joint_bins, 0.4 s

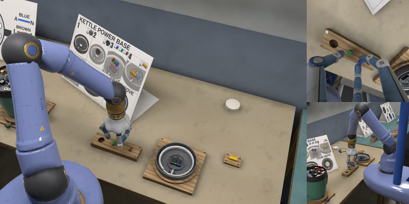R joints -47 35 -57 132 50 38 37, 395 -10 63, 0 0 -100, 10 -100 0, 36, tips 0 -45 147, 14 8 147, -14 9 147. Torso joints 528. Base. Camera -231 -458 1117, 60 30 -74, 45 -89 1

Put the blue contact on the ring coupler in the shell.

120 122 117 127 117 134 136 38 128 128 128 128 128 128 128 128 128 128 128 128 128
